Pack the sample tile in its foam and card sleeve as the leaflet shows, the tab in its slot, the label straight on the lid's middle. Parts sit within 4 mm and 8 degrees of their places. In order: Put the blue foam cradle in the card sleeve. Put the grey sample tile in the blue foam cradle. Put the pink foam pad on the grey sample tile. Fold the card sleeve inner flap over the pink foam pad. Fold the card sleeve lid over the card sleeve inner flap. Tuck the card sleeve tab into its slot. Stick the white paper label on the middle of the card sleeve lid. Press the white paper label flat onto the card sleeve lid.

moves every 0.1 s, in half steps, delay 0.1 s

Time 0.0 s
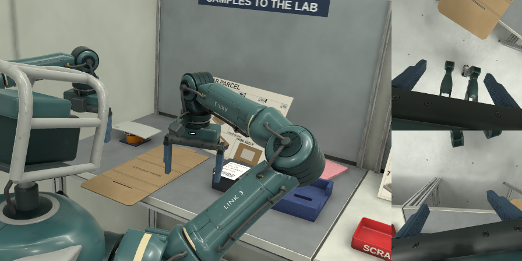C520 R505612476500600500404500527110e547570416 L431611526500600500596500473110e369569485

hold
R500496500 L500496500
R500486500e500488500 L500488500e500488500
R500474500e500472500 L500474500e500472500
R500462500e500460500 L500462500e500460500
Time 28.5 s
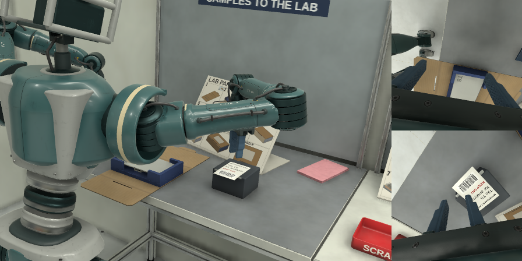C520 R538627549500600500461500592033e555567476 L420627598501600500554499584110e349552595

L498500500
hold
hold
B499498502
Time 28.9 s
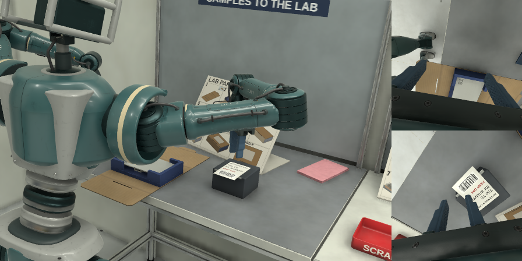C520 R538627549500600500461500592033e555567476 L418627598500600500554500584110e346554594

B499495504
B499491508
B499487511
B499483514
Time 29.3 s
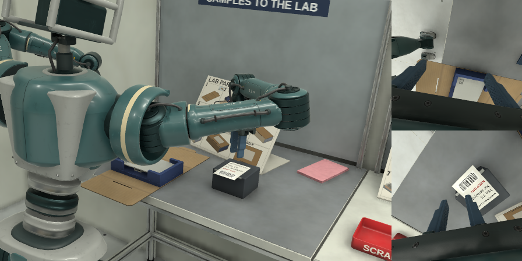C520 R539627550500600500460500592033e557567477 L419627597500600500552500585110e346554592

B499480517
B498477520
B498474522
B498471524
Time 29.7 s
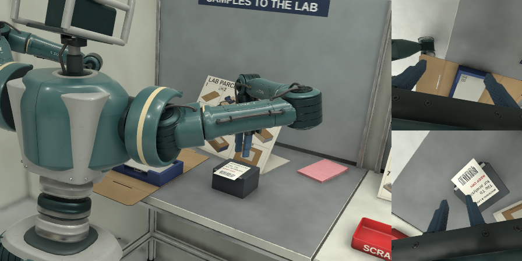C520 R544627551500600500455500589033e565567479 L421627592500600500548500588110e348554584

B498469527
B498466529
B498464531
B498463532
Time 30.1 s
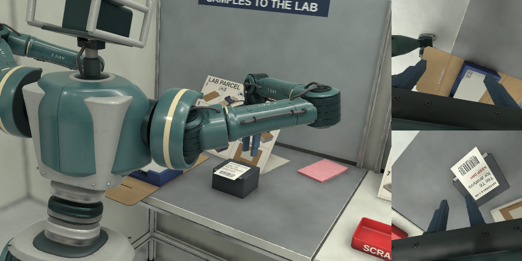C520 R550627554500600500448500585033e576567484 L424627584500600500540500591110e353554571

B498462533
B498461533
B498460534
B498461534
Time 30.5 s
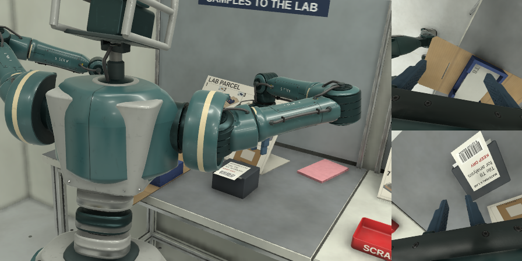C520 R558627558500600500440500580033e590567491 L430627576500600500531500595110e359554556

B498461534
B497461533
B497462532
B498464531
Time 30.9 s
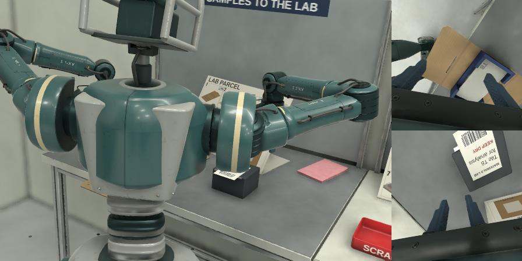C520 R565627563500600500432500573033e604567499 L436627568500600500522500598110e368554541

B498465530
B498467529
B498469526
B498472524
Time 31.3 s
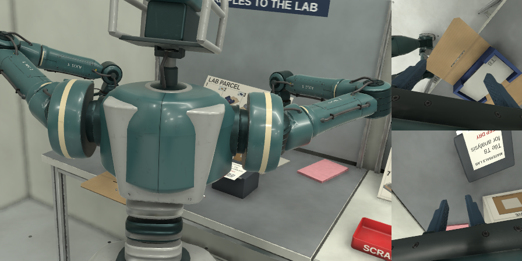C520 R571627568500600500426500567033e616567508 L442627562500600500513500599110e377554528

B498475521
B499478519
B499482516
B499485513
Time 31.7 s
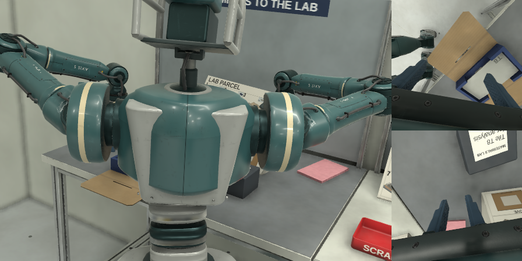C520 R575627571500600500422500563033e624567515 L446627557500600500507500600110e384554519

B499489510
B499492507
hold
hold
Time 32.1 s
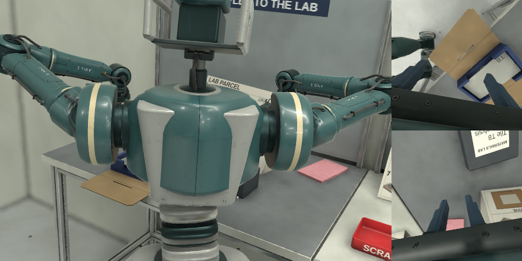C520 R576627573500600500420500560033e627567518 L448627556500600500504500600110e387554515

hold
hold
hold
R544506532500504500540
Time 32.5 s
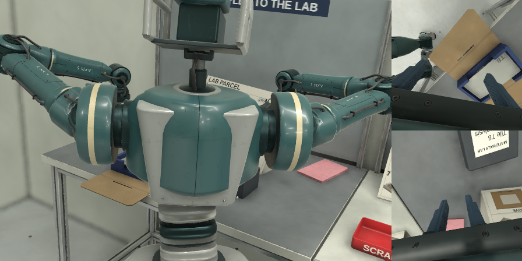C520 R576627573500600500420500560033e627567518 L448627556500600500504500600110e387554515

R587514562500508500540
R609518575500512500540
R609518575500512500540
R608516577500510498540e484502527
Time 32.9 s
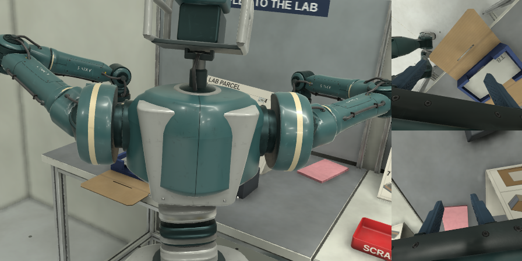C520 R593630585499600500424500565056e628569518 L448627556500600500504500600110e387554515

R606516576500510498540
R602516576502510498540
R599520571502510498500
R585522562500508498500
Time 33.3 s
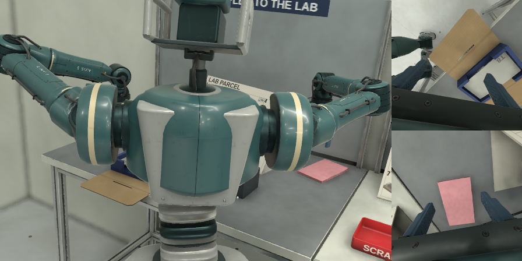C520 R616633601499600500430500571092e623571526 L448627556500600500504500600110e387554515

R572528553500508498500
R549544537
R528560521502502498500
R510548510
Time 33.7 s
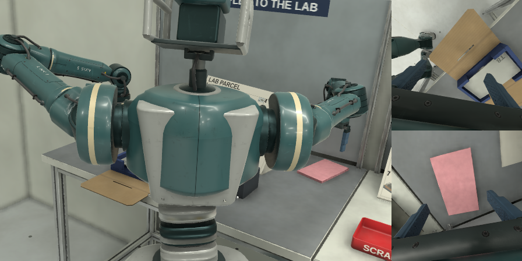C520 R629641610500600499433500574110e614577537 L448627556500600500504500600110e387554515

hold
hold
hold
R502522500
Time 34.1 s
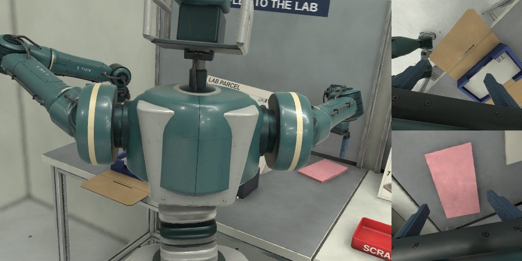C520 R629645611500600500433500574110e612580539 L448627556500600500504500600110e387554515

R502544500
R500554500
R500552502
R500550502
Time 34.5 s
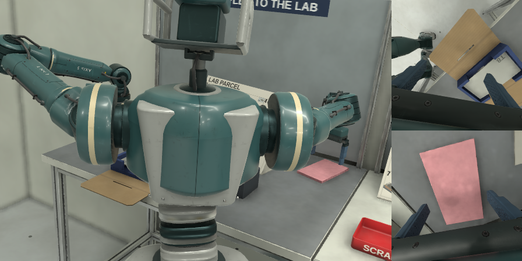C520 R630654611500600500433500574110e611584540 L448627556500600500504500600110e387554515

R500546502
R502530500
hold
R500500500
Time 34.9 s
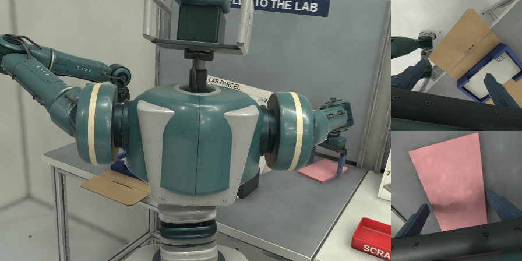C520 R630662612500600500433500574110e607590542 L448627556500600500504500600110e387554515

hold
R500500500
R500502500
R500506500
R500510500
R500514500
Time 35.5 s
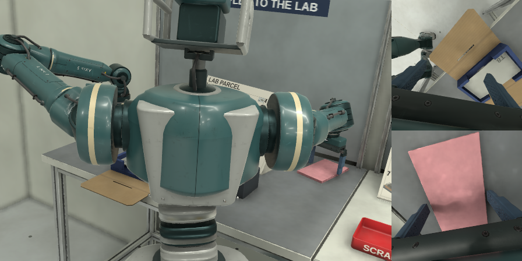C520 R630662612500600500433500574110e607590542 L448627556500600500504500600110e387554515

R498514500
R498514502
R500508502
hold
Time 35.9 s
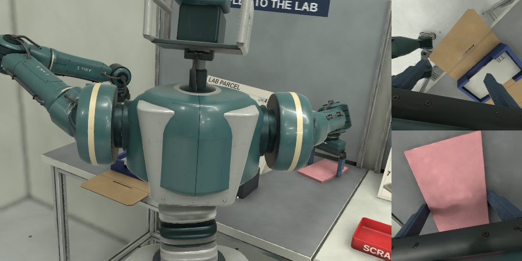C520 R630665612500600500433500574110e606592543 L448627556500600500504500600110e387554515

hold
R500500498500500500492
hold
hold
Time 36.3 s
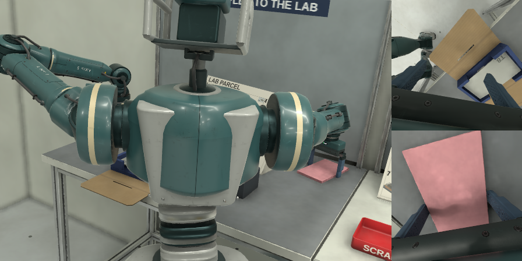C520 R630666612500600500433500574110e606593543 L448627556500600500504500600110e387554515

hold
hold
hold
hold
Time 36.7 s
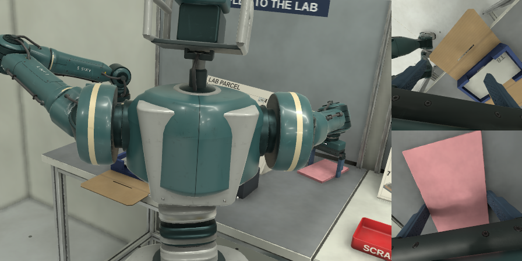C520 R630666612500600500433500574105e606592543 L448627556500600500504500600110e387554515

hold
hold
hold
R500492500
R500476500
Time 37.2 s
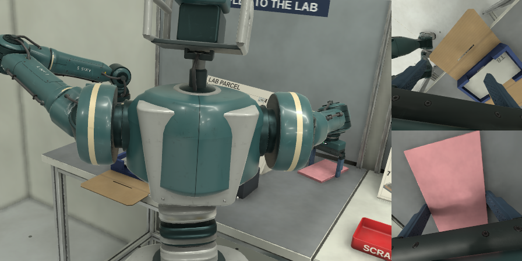C520 R630666612500600500433500574102e606592543 L448627556500600500504500600110e387554515

R502446500
R500424500
R499414496500502500500
R492420488
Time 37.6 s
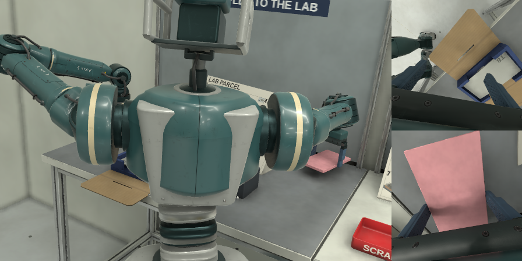C520 R630653612500600500433500574102e610586541 L448627556500600500504500600110e387554515

R485434474500506500500e541446464
R476450460500508500500e548452451
R464468441500512502500
R455482427498516502500
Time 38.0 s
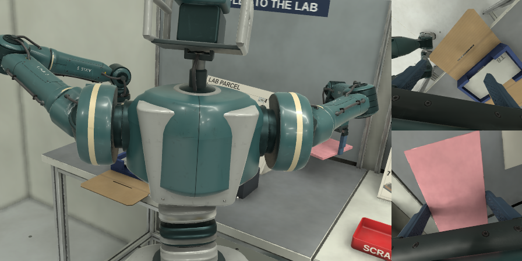C520 R626640605500600501437500577102e618575532 L448627556500600500504500600110e387554515

R449492415498518502500
R444496410500518502500
R444498408500518500500
R444498408498520500500
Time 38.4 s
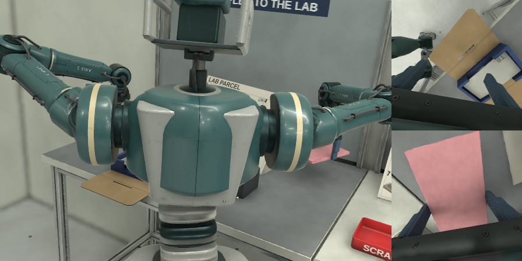C520 R615638587500600501447499585102e630573516 L448627556500600500504500600110e387554515

R441498413498520502500
R437498421498520502500
R434500436498518502500
R429500452498518502500
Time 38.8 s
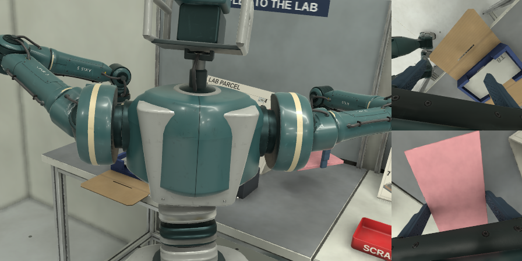C520 R604638571500600501458500591102e635576503 L448627556500600500504500600110e387554515

R420500470500520500500
R415502488500520500500e482478543
R407502506498518502500
R401502521500518502500
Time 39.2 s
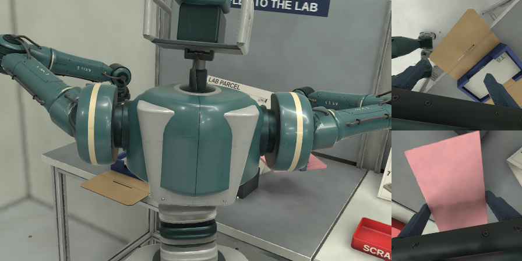C520 R585638564500600500473500596102e634575506 L448627556500600500504500600110e387554515

R397502531500520502500
R399502533500520500500
R398500537500518500500e432476585
R398502535500518502500e425478580
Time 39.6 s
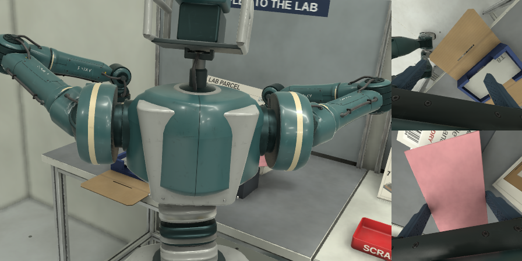C520 R564639570501600500487500599102e624569524 L448627556500600500504500600110e387553515

R398500535502518502500
R398502535502518500500
R398502535500520500500
R398502535500520500500
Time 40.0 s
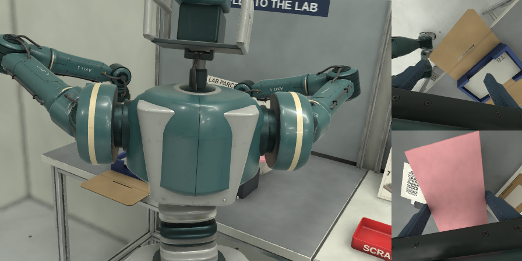C520 R542639578500600500501500600102e607566541 L448627556500600500504500600110e387553515

R398500535502518500500
R405500530502516502500
R440500520502510502500
R480502508e480496506
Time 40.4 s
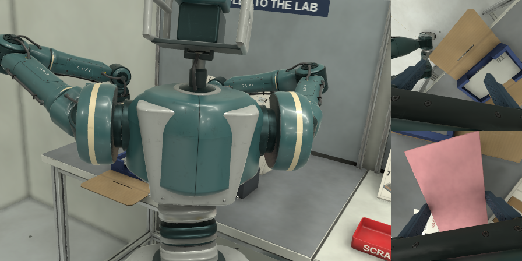C520 R523639584500600500513500599102e588567551 L448627556500600500504500600110e387553515

hold
hold
R500498500500500500500
hold
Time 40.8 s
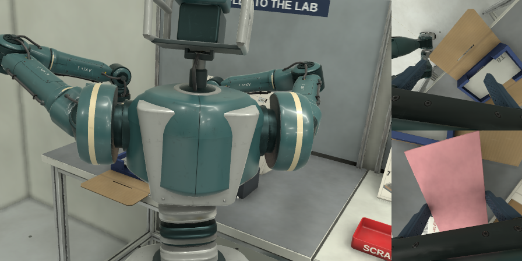C520 R521639585500600500514500599102e585566552 L448627556500600500504500600110e387554515

hold
R502500500 B500501499
B500503499
B500504498
B500505497
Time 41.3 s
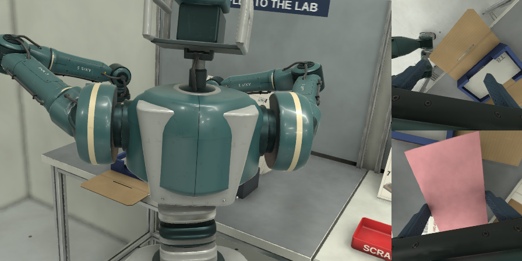C520 R521639585500600500515500599102e585566552 L448627556500600500504500600110e387554515

B501506496
B501507496
B501508496
B500509495
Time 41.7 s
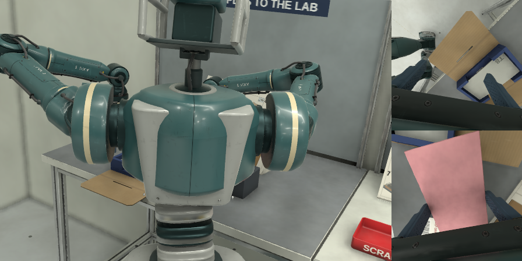C520 R519639585500600500516500599102e584566551 L446627556500600500505500600110e385554517

B500509494
B500510494
B501510494
B501511494
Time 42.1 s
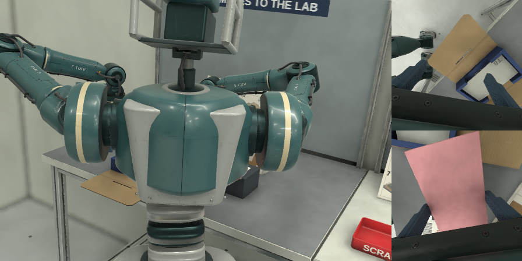C520 R517639585500600500517500598102e581566550 L444627557500600500507500600110e382554519

B501511494
B501511494
B501510494
B500510494
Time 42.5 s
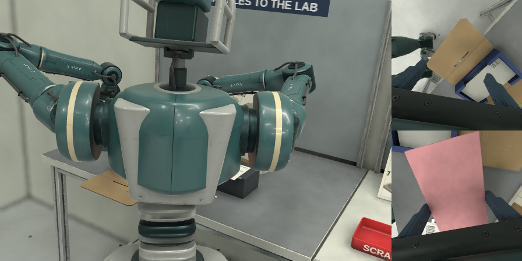C520 R515639585500600500519500598102e578566549 L441627558500600500509500600110e378554521

B500510494
B500509495
B501508495
B501507496
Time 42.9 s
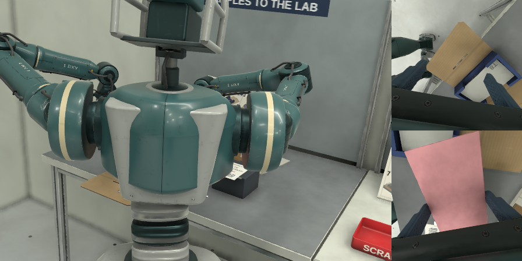C520 R513639585500600500521500598102e575566547 L438627560500600500511500599110e375554523

B501507496
B500506497
B500504497
B500503498
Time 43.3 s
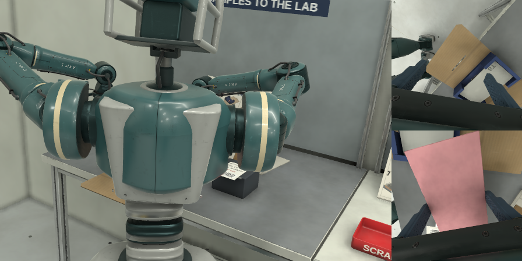C520 R511639585500600500522500598102e573566547 L436627561500600500512500599110e373554525

hold
hold
B500501500
B500502499
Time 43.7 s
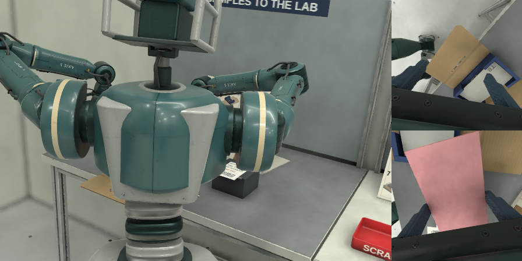C520 R511639585500600500522500598102e573566546 L436627561500600500512500599110e372554525

B500503498
B500505497
B500506496
B501507496
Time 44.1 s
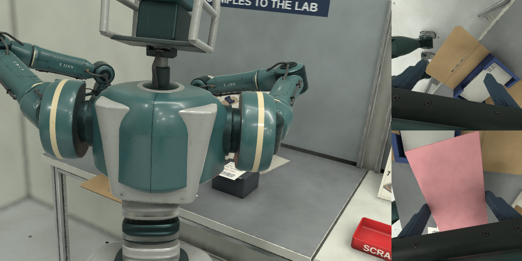C520 R510639585500600500523500597102e572566546 L435627561500600500513500599110e371554526

B501508496
B501509495
B500509494
B500510494
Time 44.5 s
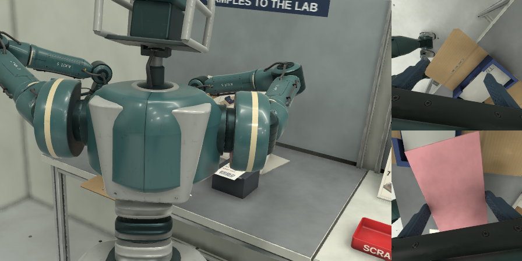C520 R508639585500600500524500597102e570566545 L433627562500600500514500599110e369554528

B501511494
B501511494
B501511494
B500510494
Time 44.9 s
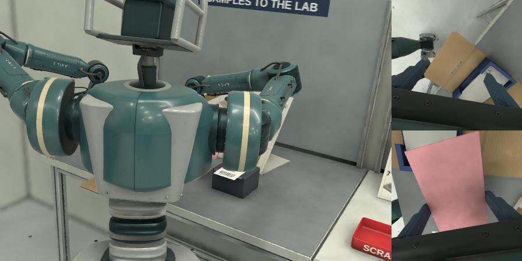C520 R506639585500600500526500597102e567566544 L430627564500600500516500599110e366554530

B500510494
B501510494
B501510494
B501509495
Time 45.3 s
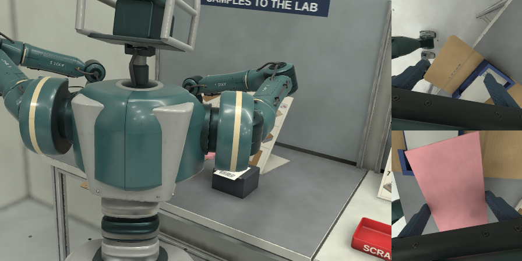C520 R504639585500600500527500596102e564566543 L428627565500600500517500598110e362554533

B500508496
B500507496
B500506496
B501504497
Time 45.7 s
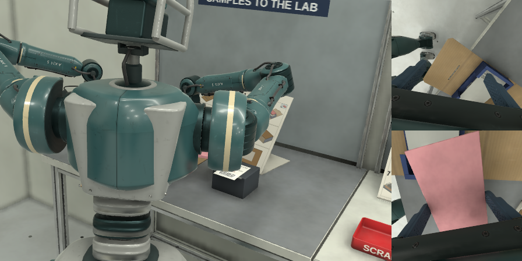C520 R502639585500600500529500596102e561566542 L426627566500600500519500598110e360554535

B500503498
hold
B500501500
B501503499
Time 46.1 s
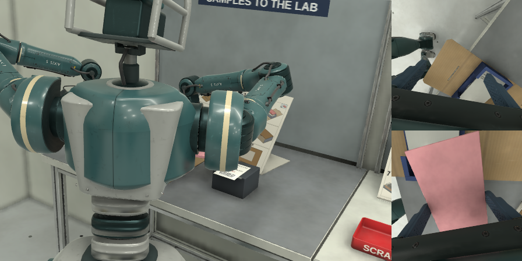C520 R501639585500600500529500596102e560566542 L425627567500600500519500598110e359554536

B501507496
B501511493
B501516491
B501520489
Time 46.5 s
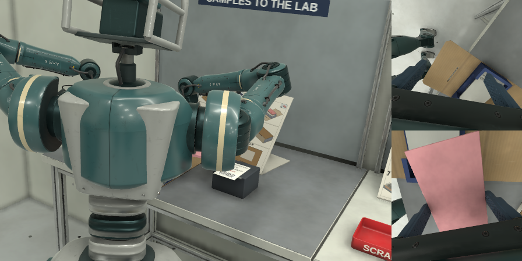C520 R500639585500600500530500595102e558566542 L423627568500600500520500598110e357554538

B501524486
B502528484
B502531482
B502534481
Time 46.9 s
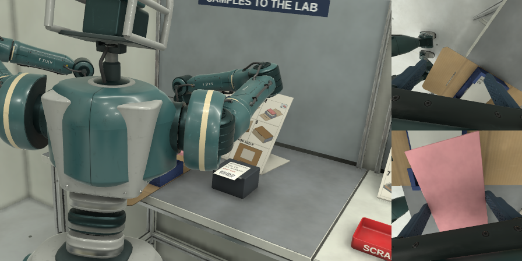C520 R495639585500600500534500594102e552566540 L418627571500600500524500597110e350554544

B503536479
B503537478
B503538478
B503538478
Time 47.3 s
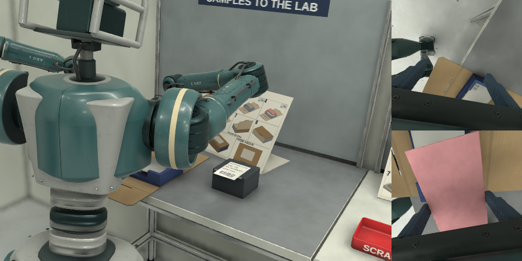C520 R487639586500600500540500592102e541566537 L409627577500600500530500595110e340554554

B503538478
B503537478
B503536479
B502534481
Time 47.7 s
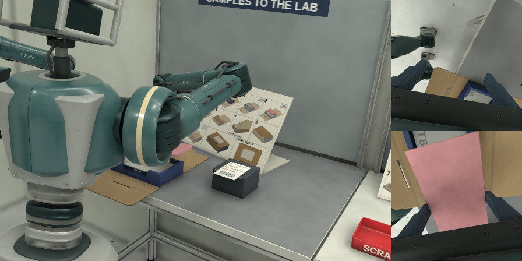C520 R479639588500600500546500589102e529566536 L400627584500600500536500593110e330554565

B502531482
B502528484
B502524486
B501521488
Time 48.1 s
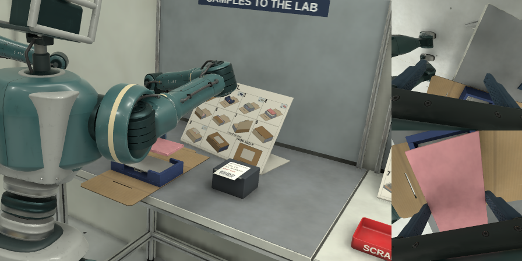C520 R472639590500600500550500586102e520566535 L393627590500600500541500591110e322554575

B501516490
B501512493
B501507496
hold
